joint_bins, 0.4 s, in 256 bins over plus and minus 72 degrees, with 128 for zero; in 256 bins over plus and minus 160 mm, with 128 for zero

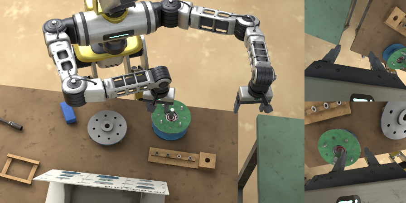R joints 98 1 -87 89 -82 93 -69, 369 81 914, 0 0 -100, -38 -93 0, 54. L joints 101 59 -84 77 93 -106 8, 486 393 971, 0 0 -100, -19 -98 0, 85. Torso joints 309. Base. Camera 1249 -288 2466, -50 20 -84, 28 96 6

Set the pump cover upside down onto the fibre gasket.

131 139 133 139 132 133 122 126 128 128 128 128 128 128 128 198 128 128 128 128
